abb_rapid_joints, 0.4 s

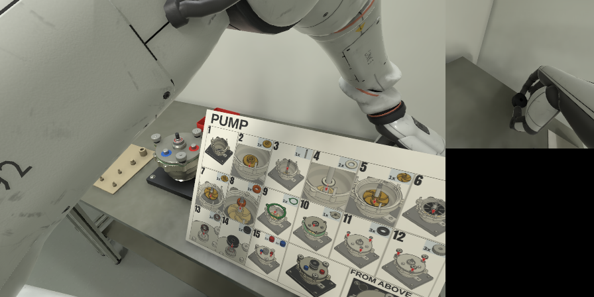R joints 38 54 68 -65 59 81, 577 -569 907, -1 -5 -100, -26 -97 5, 20, tips 24 38 155, 24 95 157, 9 64 89, -15 61 80, -32 59 72. Torso joints 586. Camera 136 -216 1321, 76 17 -63, 18 -98 -5
MoveAbsJ [38.4,54.3,68.3,-65.2,59.1,81.1], vmax, fine, tool0;
g_MoveTo 20.3;
Set_thumb [23.9,37.6,154.7];
Set_index [24.0,94.6,156.5];
Set_middle [9.2,63.6,88.8];
Set_ring [-14.7,60.6,79.6];
Set_little [-31.6,59.2,72.0];
Set_torso [585.7];

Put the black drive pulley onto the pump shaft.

MoveAbsJ [34.1,47.8,72.6,-65.3,65.5,80.8], vmax, fine, tool0;
g_MoveTo 5.4;
Set_thumb [23.9,44.6,151.7];
Set_index [25.0,87.6,153.5];
Set_middle [9.2,63.7,88.8];
Set_ring [-14.9,60.8,79.6];
Set_little [-31.1,59.2,71.9];
